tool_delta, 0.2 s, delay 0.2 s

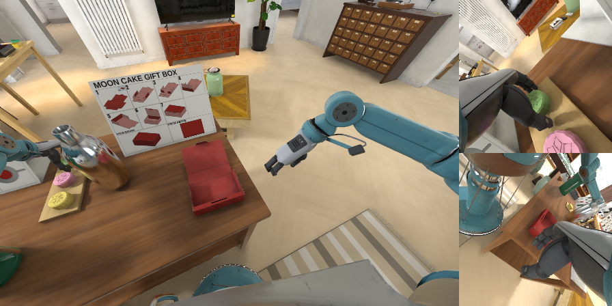R 172 405 273, 9 98 16, -94 14 -32, 52, tips 16 14 124, 21 80 125, 4 81 125. L -640 496 367, 0 100 0, 31 0 -95, 72, tips 15 -3 125, 21 -91 126, 4 -91 125. Base. Camera 1287, 0 77 63, 100 0 0

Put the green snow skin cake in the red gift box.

R500500500500500500501t500500501i500501500m500500500 L499500500500500500495t500497500i500503500m500504500 B500500500
